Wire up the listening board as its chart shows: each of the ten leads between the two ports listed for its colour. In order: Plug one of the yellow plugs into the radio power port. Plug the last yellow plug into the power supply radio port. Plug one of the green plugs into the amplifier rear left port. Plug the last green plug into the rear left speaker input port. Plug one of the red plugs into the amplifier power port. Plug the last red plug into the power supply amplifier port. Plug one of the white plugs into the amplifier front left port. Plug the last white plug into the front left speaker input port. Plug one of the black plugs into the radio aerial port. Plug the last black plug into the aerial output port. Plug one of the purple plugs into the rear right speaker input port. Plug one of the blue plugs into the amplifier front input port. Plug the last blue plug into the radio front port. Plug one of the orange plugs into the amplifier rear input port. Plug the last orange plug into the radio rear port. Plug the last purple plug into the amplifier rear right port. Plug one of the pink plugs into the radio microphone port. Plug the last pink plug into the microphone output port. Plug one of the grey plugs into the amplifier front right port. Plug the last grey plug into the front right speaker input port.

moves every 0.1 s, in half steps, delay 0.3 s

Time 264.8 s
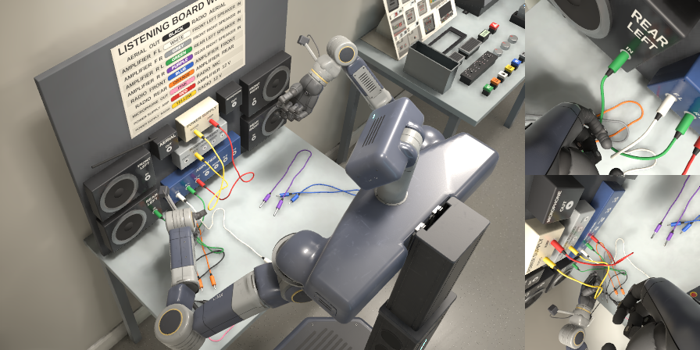C553 R514789517428506431490598519012t517527607i517566608m506543574r490540566l479539560e604818539 L461871485553554565568427506013t518473607i517434607m506457574r490460566l479461560e463819376

L525498475505536511500
L525498475503536510500
L523498475503536510500e501492488
L525498477505536511500e501492488
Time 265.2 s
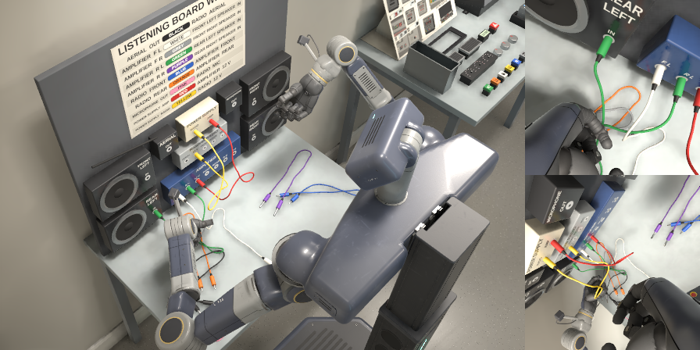C553 R514789517428506431490598519012t517527607i517566608m506543574r490540566l479539560e604818539 L466871479564557552573433484013t518473607i517434608m506457574r490460566l479461560e465818370

R502498500 L525498475505536511500e503494488
L525500475503534512500
L527500477503534512500
L527498477505536509500
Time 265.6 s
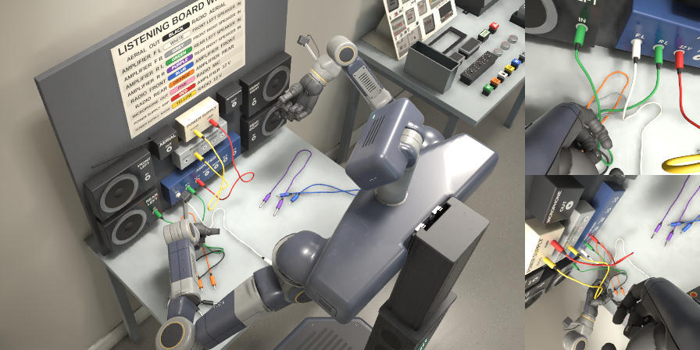C553 R514789517428506431490598519012t517527607i517566608m506543574r490540566l479539560e604818539 L472871472571562533570441460013t518473607i517434608m506457574r490460566l479461560e466817366

L527498477505536509500
L528500479503536512500
L528500481503536512500
L530498480505536511500e494488503
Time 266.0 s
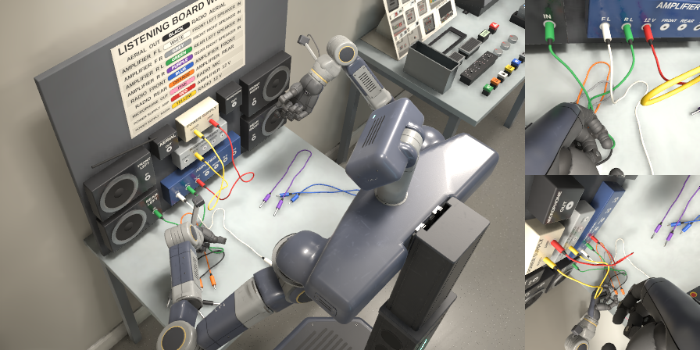C553 R514789517428506431490598519012t517527607i517566608m506543574r490540566l479539560e604818539 L478871466572567516561448441013t518473607i517434608m506457574r490460566l479461560e467817364

L530498482505536511500e494490503
L532500484505534509500e497496504
L535500486507534507500
L533500488511534505500
